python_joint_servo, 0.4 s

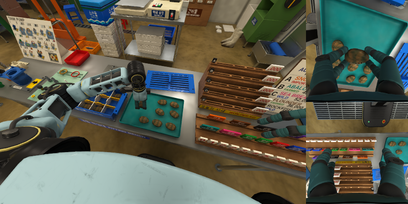R joints 109 90 -71 136 119 -115 -38, 283 -312 312, 0 0 -100, 0 100 0, 112, tips 19 -66 131, 19 66 131, -19 66 131, -19 -66 131. L joints 51 45 -60 120 -115 102 79, 403 152 89, 2 -1 -100, 97 24 2, 36, tips 19 25 131, 19 -27 131, -19 -29 131, -19 30 131. Torso joints 687. Base. Camera 125 17 573, 52 14 -84, 25 -97 0
right.servo_j([1.900, 1.573, -1.244, 2.372, 2.071, -2.008, -0.659])
right.gripper.move(0.112)
right.move_thumb(0.019, -0.066, 0.131)
right.move_index(0.019, 0.066, 0.131)
right.move_middle(-0.019, 0.066, 0.131)
right.move_ring(-0.019, -0.066, 0.131)
left.servo_j([0.882, 0.787, -1.039, 2.097, -2.001, 1.785, 1.370])
left.gripper.move(0.036)
left.move_thumb(0.019, 0.025, 0.131)
left.move_index(0.019, -0.027, 0.131)
left.move_middle(-0.019, -0.029, 0.131)
left.move_ring(-0.019, 0.030, 0.131)
torso.move(0.687)
base.move(0.000, 0.000, 0.000)

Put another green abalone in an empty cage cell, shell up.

right.servo_j([1.900, 1.573, -1.244, 2.372, 2.071, -2.008, -0.658])
left.servo_j([0.886, 0.793, -1.037, 2.100, -1.993, 1.789, 1.351])
left.gripper.move(0.033)
left.move_thumb(0.019, 0.024, 0.130)
left.move_index(0.019, -0.025, 0.130)
left.move_middle(-0.019, -0.028, 0.130)
left.move_ring(-0.019, 0.027, 0.131)
